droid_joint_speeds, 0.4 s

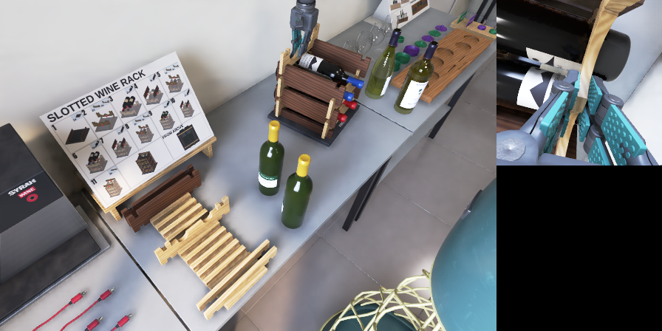R joints 111 43 47 75 -67 -68 -76, 881 -433 1059, 0 0 -100, 99 13 0, 12. Torso joints 796. Base. Camera 276 491 1708, 43 -46 -77, -73 -68 0

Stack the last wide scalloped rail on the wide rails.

[-0.01, 0.01, 0.02, 0.00, 0.00, 0.00, 0.01, 0.77, -0.001, 0.000, 0.000, 0.000]
